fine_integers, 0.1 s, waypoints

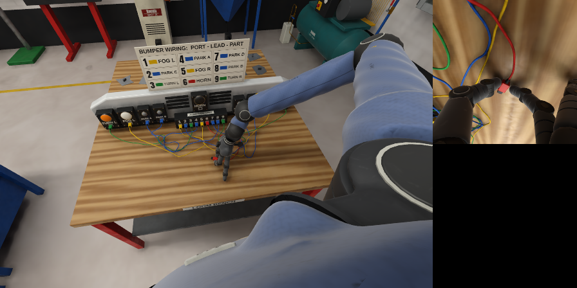R 603 -340 881, 21 20 -96, -91 41 -11, 69, tips 0 -19 177, 15 125 157, -15 20 178. Base. Head -30 53. Camera 120 -47 1752, 52 -30 -80, -51 -86 0
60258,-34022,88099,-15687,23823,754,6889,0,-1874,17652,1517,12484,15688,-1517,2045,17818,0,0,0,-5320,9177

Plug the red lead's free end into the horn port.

60285,-34031,88123,-15789,23764,777,6317,0,-1606,17642,1517,12710,15457,-1517,1399,17899,27,-7,-1,-5241,9160
